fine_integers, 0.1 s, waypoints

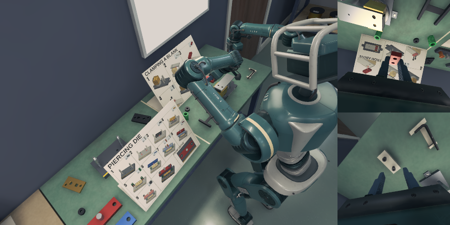R 611 -297 906, -1 0 -100, -97 24 1, 50. L 468 27 1020, 55 15 -82, -26 96 0, 24. Base. Camera -170 618 1814, 57 -28 -77, -56 -82 -12
61128,-29697,90635,19327,-24635,-101,5050,46825,2733,101994,-3356,25110,1102,2355,0,0,0

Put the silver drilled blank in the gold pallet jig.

61095,-29672,90683,19329,-24629,-99,5050,47269,-1942,98994,-3382,25082,1043,159,14,49,-4
